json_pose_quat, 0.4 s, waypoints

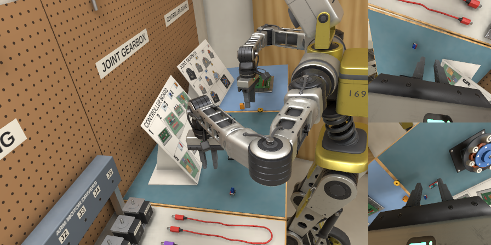R 317 -51 139, 0 0 -100, 8 100 0, 40. L 310 360 132, 0 0 -100, 96 26 0, 24. Base. Camera -71 987 728, 50 -70 -50, -86 -49 -18
{"right": {"position": [0.317, -0.051, 0.139], "rotation": [0.000, -0.038, -0.999, 0.002], "gripper": 0.040}, "left": {"position": [0.310, 0.360, 0.132], "rotation": [0.001, 0.607, 0.795, -0.001], "gripper": 0.024}, "base": [0.000, 0.000, 0.000]}

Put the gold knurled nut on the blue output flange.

{"right": {"position": [0.329, -0.202, 0.077], "rotation": [0.000, 0.126, -0.992, 0.001]}, "left": {"rotation": [0.001, 0.606, 0.795, 0.000]}}
